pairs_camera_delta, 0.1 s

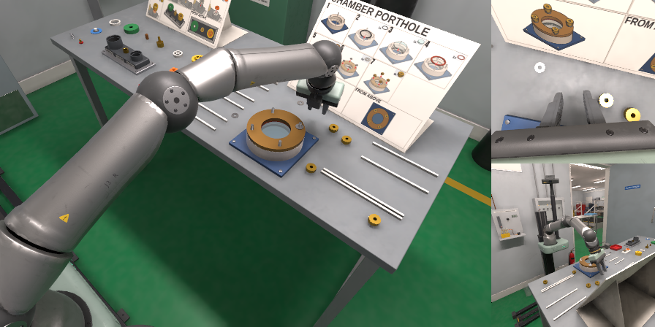R 205 -160 882, 17 30 94, 90 34 -27, 31. Base. Camera 621, 2 -65 -76

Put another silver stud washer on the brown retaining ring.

position x=+0 y=-9 z=-7 | base forward=+0 left=+0 turn_left=+0.0
